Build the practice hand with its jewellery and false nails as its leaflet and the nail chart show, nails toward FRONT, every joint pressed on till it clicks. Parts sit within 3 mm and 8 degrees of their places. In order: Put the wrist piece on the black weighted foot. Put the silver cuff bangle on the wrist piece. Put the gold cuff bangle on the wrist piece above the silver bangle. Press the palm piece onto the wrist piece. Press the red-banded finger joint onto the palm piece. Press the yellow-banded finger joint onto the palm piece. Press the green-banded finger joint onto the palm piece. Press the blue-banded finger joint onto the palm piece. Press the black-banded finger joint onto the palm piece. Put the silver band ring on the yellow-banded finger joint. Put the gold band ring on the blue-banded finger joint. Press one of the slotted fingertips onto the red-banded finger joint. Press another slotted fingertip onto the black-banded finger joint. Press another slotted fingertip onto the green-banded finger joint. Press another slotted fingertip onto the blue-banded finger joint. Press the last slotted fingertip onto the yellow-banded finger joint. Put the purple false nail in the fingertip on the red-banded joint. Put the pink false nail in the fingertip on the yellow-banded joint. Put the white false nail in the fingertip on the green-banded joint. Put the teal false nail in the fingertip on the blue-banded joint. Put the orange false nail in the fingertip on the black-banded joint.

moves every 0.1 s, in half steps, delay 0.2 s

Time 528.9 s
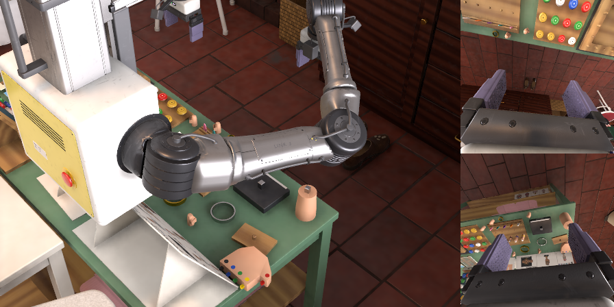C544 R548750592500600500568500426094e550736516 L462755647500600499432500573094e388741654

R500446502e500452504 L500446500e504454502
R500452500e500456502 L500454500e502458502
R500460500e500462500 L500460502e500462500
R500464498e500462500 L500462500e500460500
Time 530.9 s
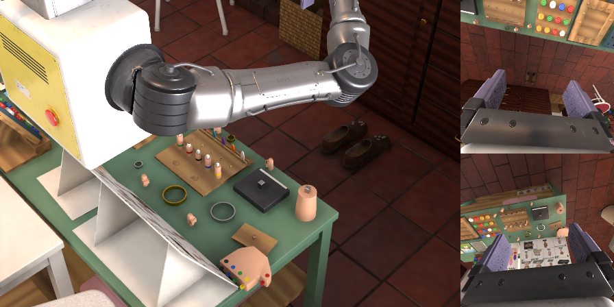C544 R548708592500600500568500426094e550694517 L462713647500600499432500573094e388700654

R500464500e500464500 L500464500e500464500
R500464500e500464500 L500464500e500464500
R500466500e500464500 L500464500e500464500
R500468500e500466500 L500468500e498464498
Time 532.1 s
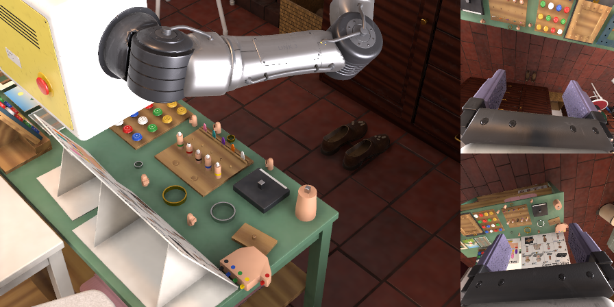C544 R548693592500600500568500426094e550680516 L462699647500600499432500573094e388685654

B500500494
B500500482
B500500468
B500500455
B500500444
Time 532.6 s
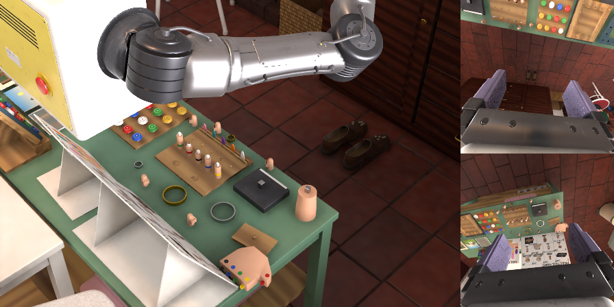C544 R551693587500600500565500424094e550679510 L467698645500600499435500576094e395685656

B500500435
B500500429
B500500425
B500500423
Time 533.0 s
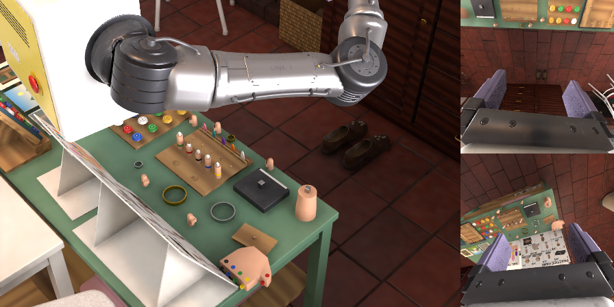C544 R561693564500600500551500414094e547679486 L489698635500600499449500586094e421685658

B500500425
B500500429
B500500435
B500500444
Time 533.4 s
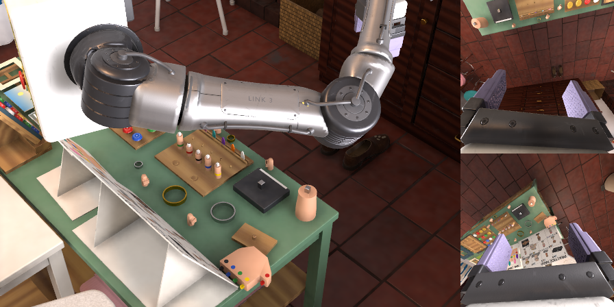C544 R569693531500600500531500405094e537680459 L514698617500600499469500595094e453685654

B500500456
B500500469
B500500482
hold
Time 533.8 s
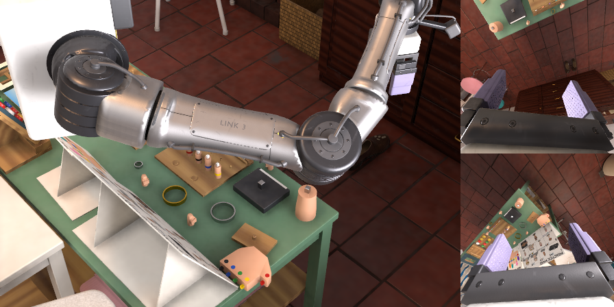C544 R570693508500600500516500401094e529680443 L528698601500600500484500599094e472685648

hold
hold
hold
hold
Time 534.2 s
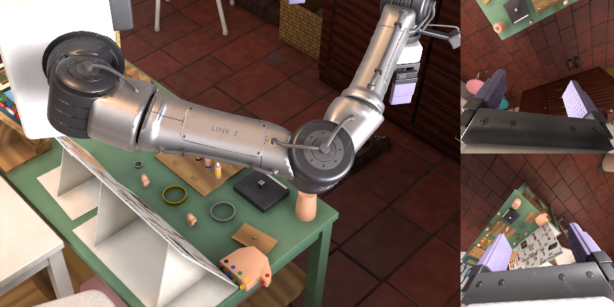C544 R569693505500600500514500401094e528679442 L530698599500600500486500599094e473685647

L503516488500504500486e502496500
L505534471500510500500e506490499
L508562457500516500500e512482497
L511586447500520500500e515494490
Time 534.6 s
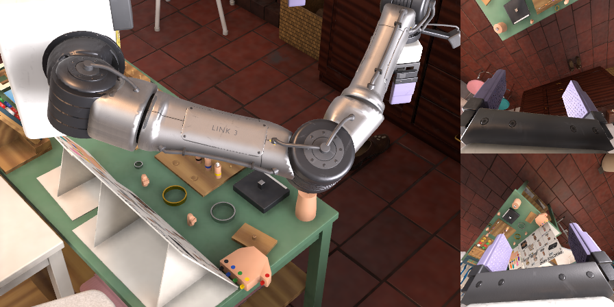C544 R569693505500600500514500401094e528679442 L531702596500600500489500599094e473684647

L512602441500520500500e520520478
L512606437498522500500
L510606437498522500500
L510604437500522498500
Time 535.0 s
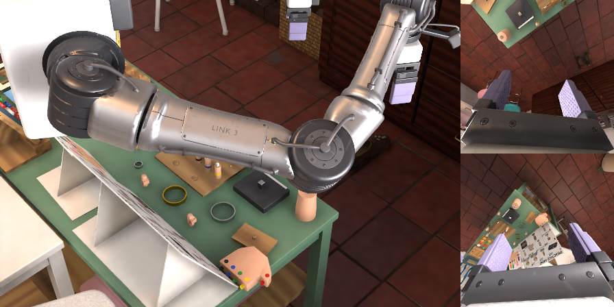C544 R569693505500600500514500401094e528679442 L533722584499600500504500600080e478688643

L512606437500522498500
L512606437500522500500
L512606437500522500500
L512606435500522498500
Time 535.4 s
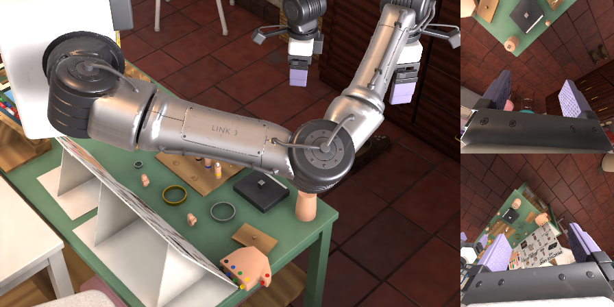C544 R569693505500600500514500401094e528679442 L536745570499600500520500598080e482699633

L512608437500522498500
L514606436500522500500
L516606438498522500500
L514606440498522498500
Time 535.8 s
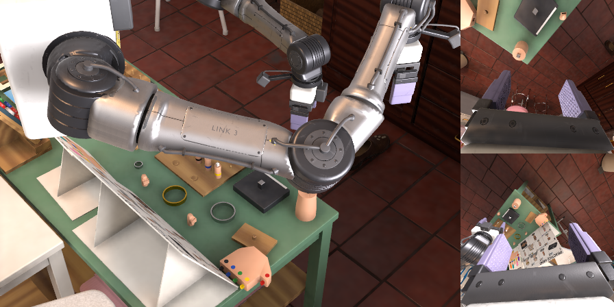C544 R569693505500600500514500401094e528679442 L538767557499600500536500593080e486710619

L511600445500520498500
L509588451500518498500
L507568467500512500500
L505546487
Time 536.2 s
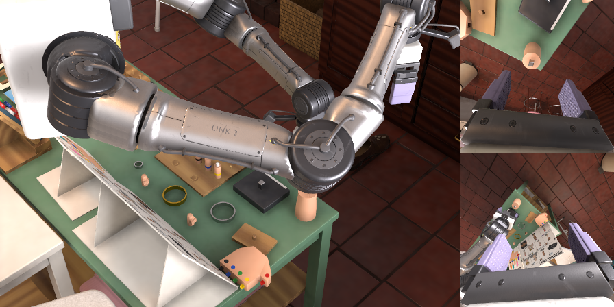C544 R569693505500600500514500401094e528679442 L541789545499600500550501587080e488718603

L502524500
hold
hold
hold
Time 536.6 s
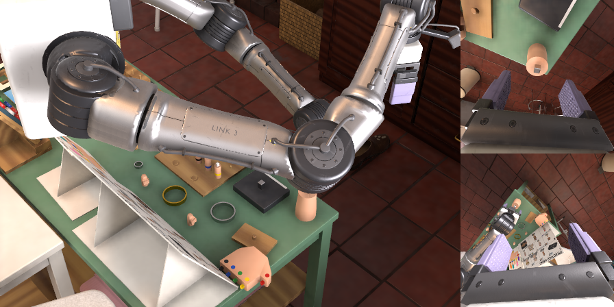C544 R569693505500600500514500401094e528679442 L541795543499600500551501586080e488721599

L502518498500502498500
L504536496
L500546496
L500546500
L500546502
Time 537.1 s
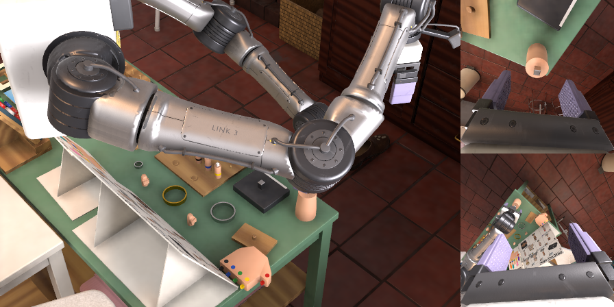C544 R569693505500600500514500401094e528679442 L542800543500600500552500585080e487723596

L500546502
L500546500
L500546500
L500540500
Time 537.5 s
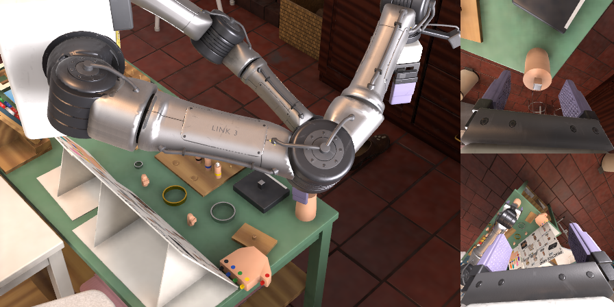C544 R569693505500600500514500401094e528679442 L542810543500600500552500585080e486726589

L500534500
L498520500
hold
hold
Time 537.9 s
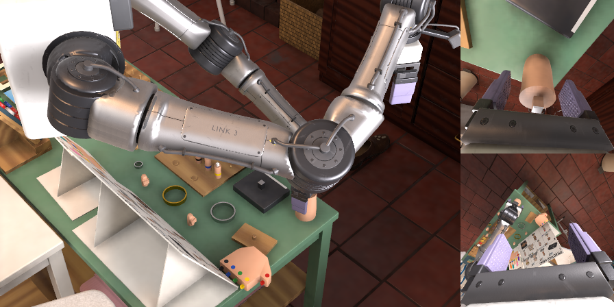C544 R569693505500600500514500401094e528679442 L542818543500600500552500585080e485728584

L502500500500500500460
L500500500500500500460
L500498500500500500460
L500500500500500500460
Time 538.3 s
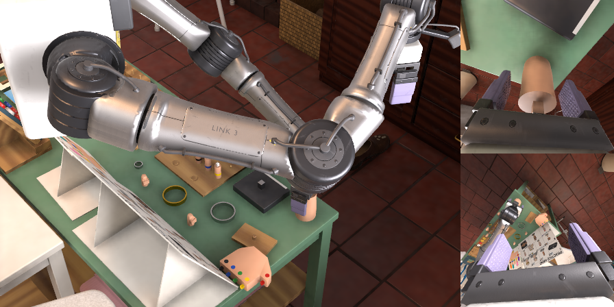C544 R569693505500600500514500401094e528679442 L542818543500600500552500585080e485728584

L500500500500500500460
L500500498500500500460
L500500500500500500460
L500500500500500500490
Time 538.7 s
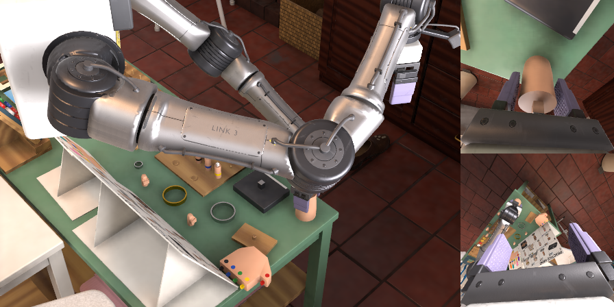C544 R569693505500600500514500401094e528679442 L542818543500600500552500585050e485728584

L500500500500500500490
L500500500500500500490
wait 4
L498482502500502500500
L493466507e504488544
L470450523500508500500
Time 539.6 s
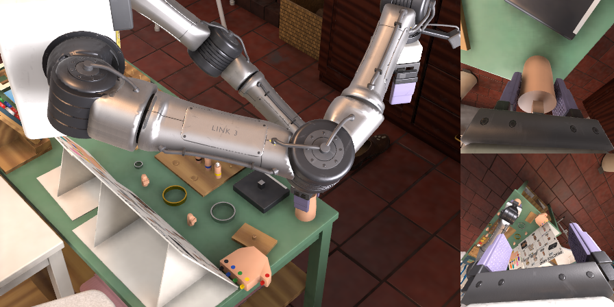C544 R569693505500600500514500401094e528679442 L542818543500600500552501585049e485728585

L444446540500514500500
L417452556500522500500
L406462564500524502500
L406472564500524502500
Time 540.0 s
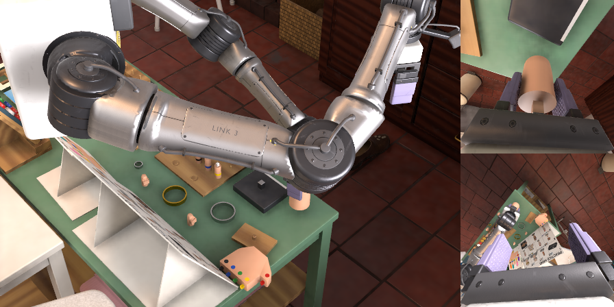C544 R569693505500600500514500401094e528679442 L533807549501600500559500581049e481725606

L417482556500522502500
L447504535500514502500
L477520516
L494520503
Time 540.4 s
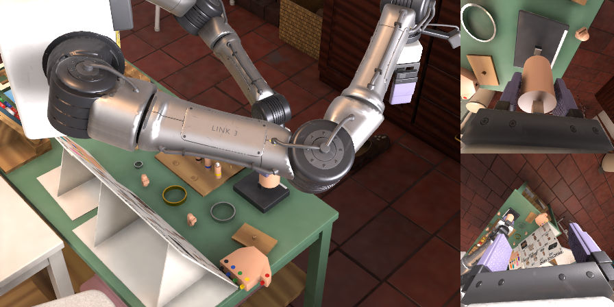C544 R569693505500600500514500401094e528679442 L515802561500600500571500570049e471722623

hold
hold
hold
L502504500
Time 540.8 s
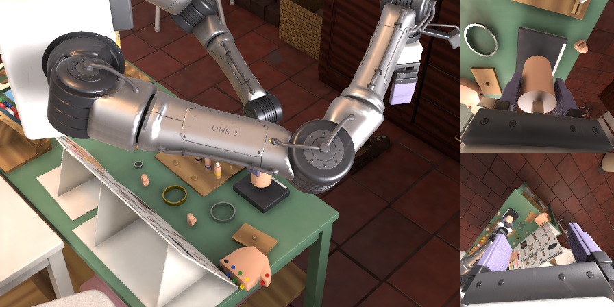C544 R569693505500600500514500401094e528679442 L513805562500600500572500570049e470723622

L502508500
L502510500
L502510500
L502510500e506498495
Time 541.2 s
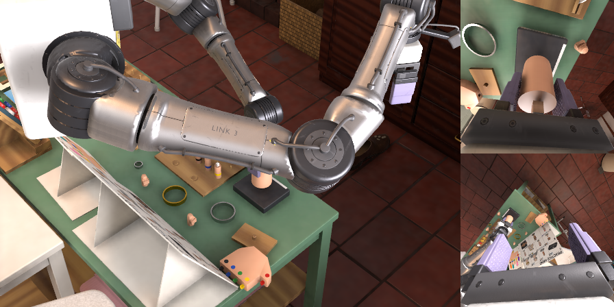C544 R569693505500600500514500401094e528679442 L514807562500600500572500570049e470724622

L500508500
L502504500
hold
hold
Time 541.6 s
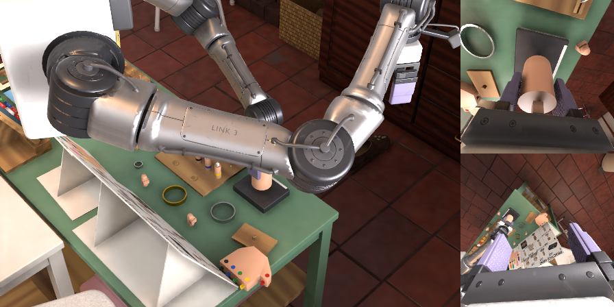C544 R569693505500600500514500401094e528679442 L514809562499600500572500570049e471724621

hold
L502502500
L502506500
L502510500
L502512500
L502510500
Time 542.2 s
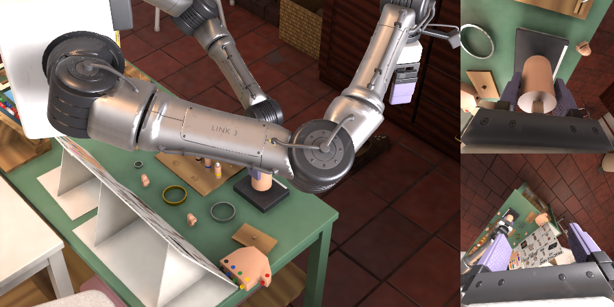C544 R569693505500600500514500401094e528679442 L514810562499600500572501570049e471724620

L502510500
L502510500
L502510500
L500510500
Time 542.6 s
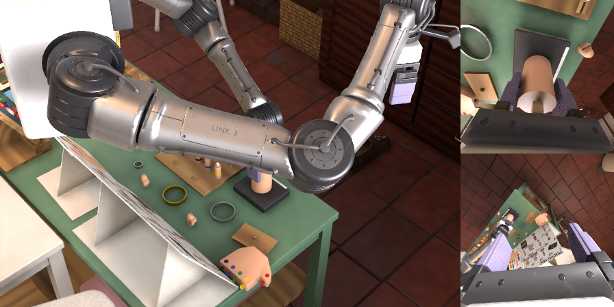C544 R569693505500600500514500401094e528679442 L514812562499600500572501570049e471725619

L500514500
L500514500
hold
hold
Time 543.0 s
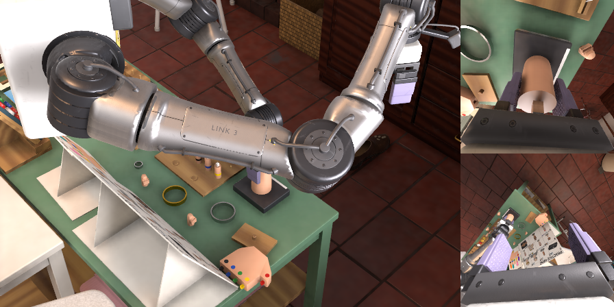C544 R569693505500600500514500401094e528679442 L513813562499600500572501570049e471725619

L502510500
L502506500
hold
L504504500
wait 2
L502500500
hold
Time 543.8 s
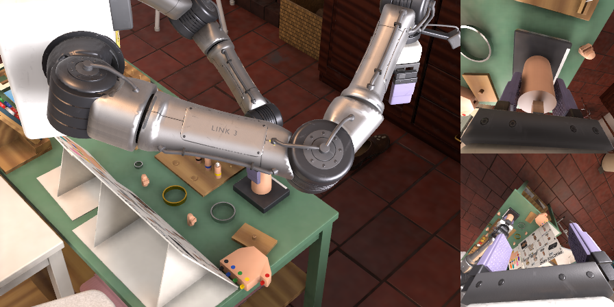C544 R569693505500600500514500401094e528679442 L513813562499600500572501570049e471725619

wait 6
L500500500500500500519
hold
hold
hold
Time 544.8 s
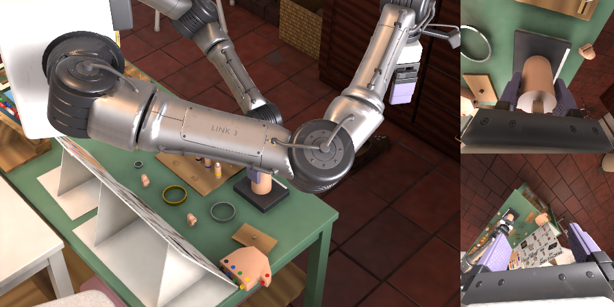C544 R569693505500600500514500401094e528679442 L513813562499600500572501570049e470725619

L500500500
hold
hold
hold
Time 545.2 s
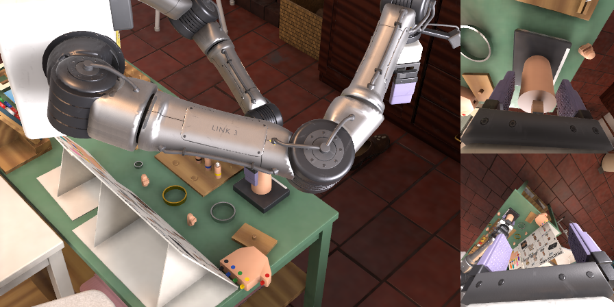C544 R569693505500600500514500401094e528679442 L514813562499600500572501570068e470725619

L502474500
L502450498500496500520
L496440496505478506500
L485446493511458513500
L477462488512444517500
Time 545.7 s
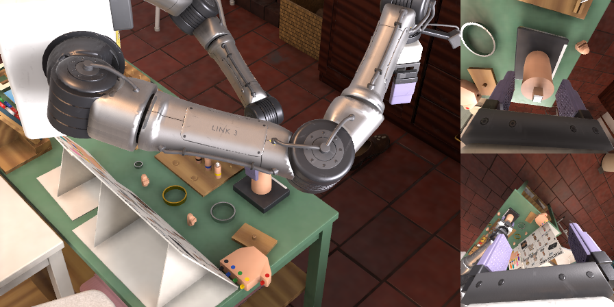C544 R569693505500600500514500401094e528679442 L513804562498600501567501574068e471723622

L475476486512438521500
L473488487510436523500
L474492484506434523500e494514484
L472500485504434524500e489516489
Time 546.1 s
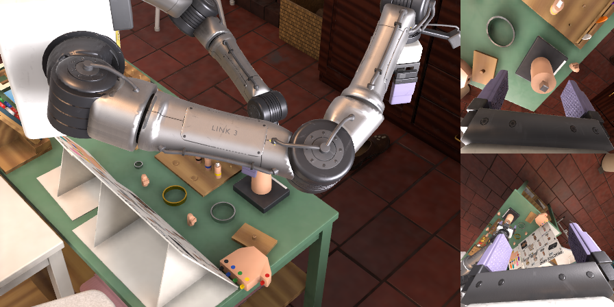C544 R569693505500600500514500401094e528679442 L509798559482598505529500596088e470725619

L474504484500434524500e483520490
L474510482496434524500e475524492
L474512482494436525500
L474512480492436523500
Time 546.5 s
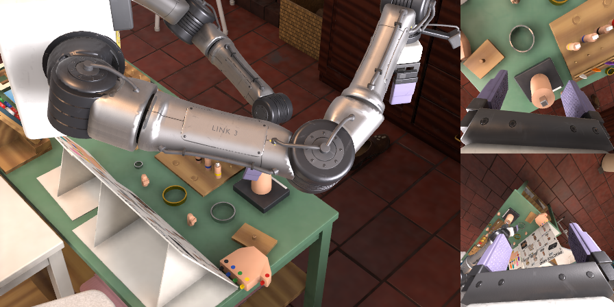C544 R569693505500600500514500401094e528679442 L503799556465593492480501598088e467729617

L476512478490434521500
L478514480488436521500
L480514480484436520500
L482512480481434516500
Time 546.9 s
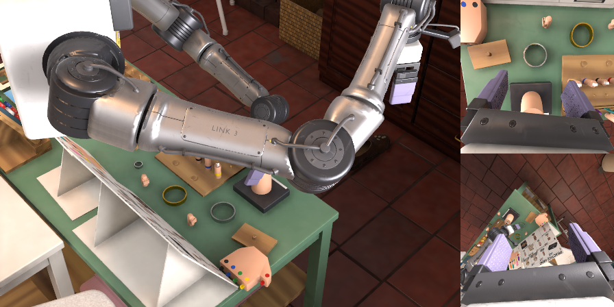C544 R569693505500600500514500401094e528679442 L498801552460586467437500578088e458734617

L482512480481434514500
L484512479479436510500
L484514479477436508500e425516509
L484516481477434506500
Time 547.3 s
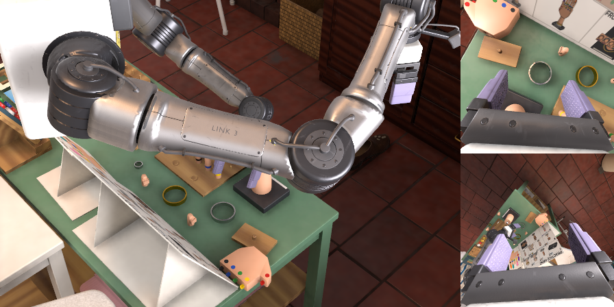C544 R569693505500600500514500401094e528679442 L494804547474575439408500540088e444739619

L486520481476434502500
L488524481476434498500
L488526481476436496500
L490530485477440494500
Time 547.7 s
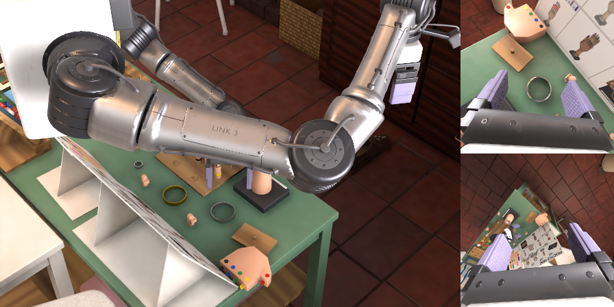C544 R569693505500600500514500401094e528679442 L491808544506562422400500492088e426743618

L491532489481446494500
L493534493487462495500
L495534494494482497500
L502522498500494498500
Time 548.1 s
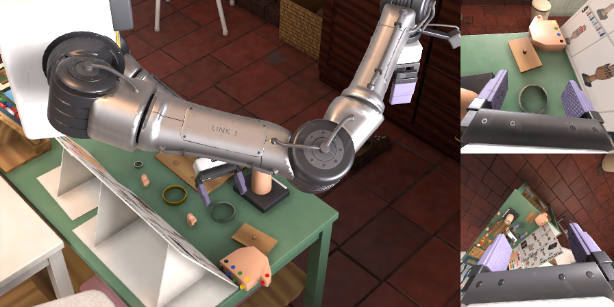C544 R569693505500600500514500401094e528679442 L489815541538551423410499456088e410747608

hold
hold
hold
L498518502
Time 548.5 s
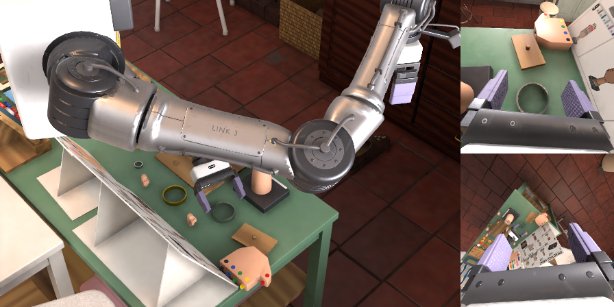C544 R569693505500600500514500401094e528679442 L489818541541550424412500453088e410748605

L497536506
L496542504
L498538502
L500524500
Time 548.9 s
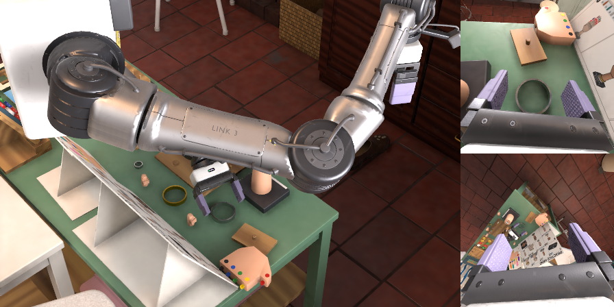C544 R569693505500600500514500401094e528679442 L489824542540550424412500453088e411749601

hold
L502500502500500500500
L500500502500500500460
L500500500500500500460
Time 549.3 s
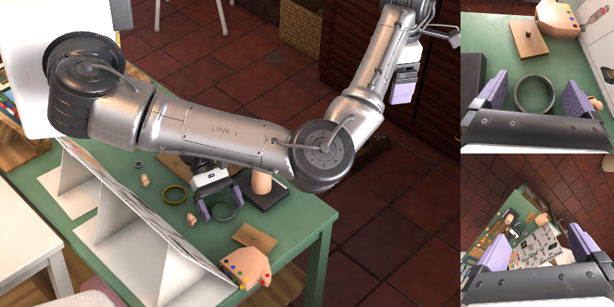C544 R569693505500600500514500401094e528679442 L489827542540550423412500453088e412750599

L500500500500500500460
L500500500500500500460
L500500500500500500460
L500500500500500500460
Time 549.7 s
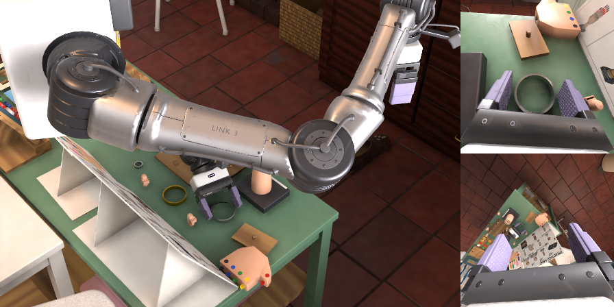C544 R569693505500600500514500401094e528679442 L489827542540550423412500453066e412750599

L500500500500500500490
L500500500500500500490
L500500500500500500490
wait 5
L500484502
L504462504
L517436512
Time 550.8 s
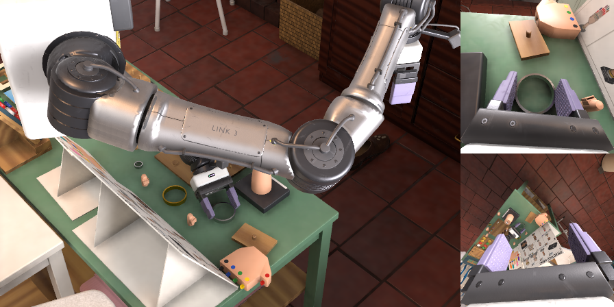C544 R569693505500600500514500401094e528680442 L489826542540550423412500453062e411750600

L528418519
L537402527
L541396532
L554402539e531468565
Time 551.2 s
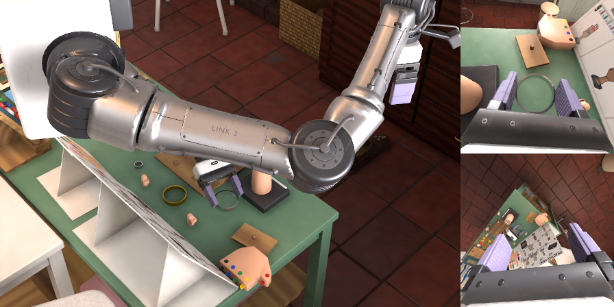C544 R569693505500600500514500401094e528680442 L493812545540550424412500453062e411745612

L569416547
L578442553
L575468551
L550500535
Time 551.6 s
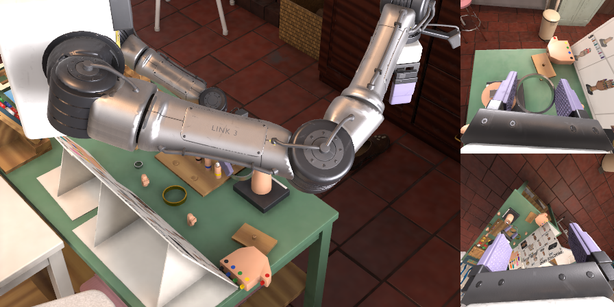C544 R569693505500600500514500401094e528679442 L505793554540550423412500453062e419739623

L524520516
L504522504
hold
hold
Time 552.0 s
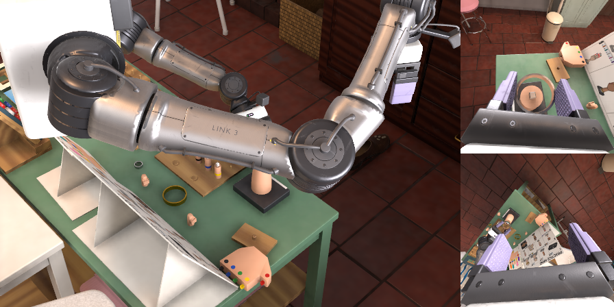C544 R569693505500600500514500401094e528679442 L514793560540550423411500453062e424740622

hold
L500520500
L502542502
L502558500500498500500
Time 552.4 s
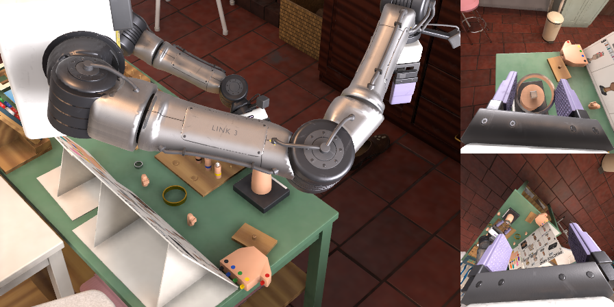C544 R569693505500600500514500401094e528679442 L514794561540550423412500453062e424740622

L500566500
L500570500
L500568500
L500560498
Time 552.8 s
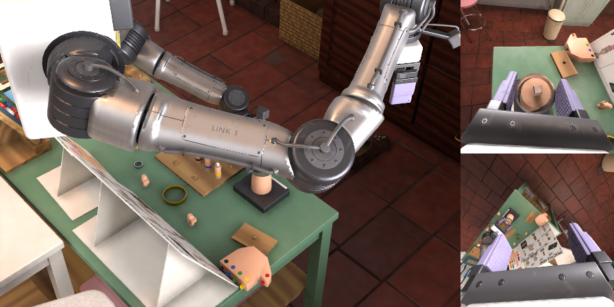C544 R569693505500600500514500401094e528679442 L514807561541550423412500453062e426745613

L500548500
L502536502
L500526502
L500514500
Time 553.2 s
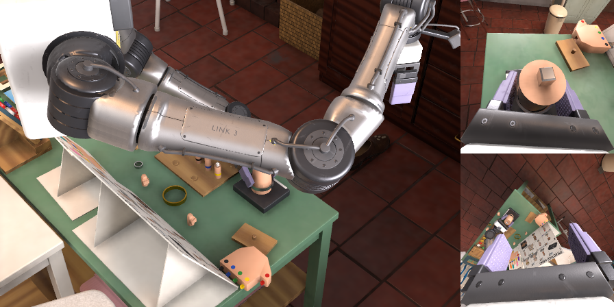C544 R569693505500600500514500401094e528679442 L514818561541550424412500453062e430748606

hold
hold
L500500502500500500518
L500500500
hold
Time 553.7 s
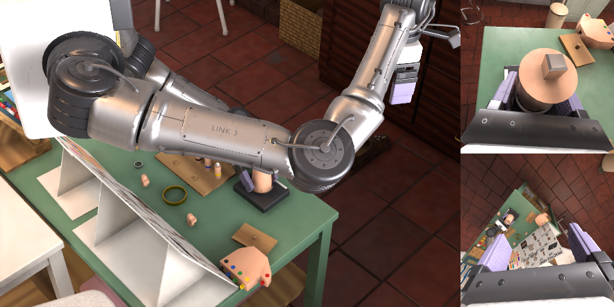C544 R569693505500600500514500401094e528679442 L514821561541550424412500453062e431748605

hold
hold
hold
hold
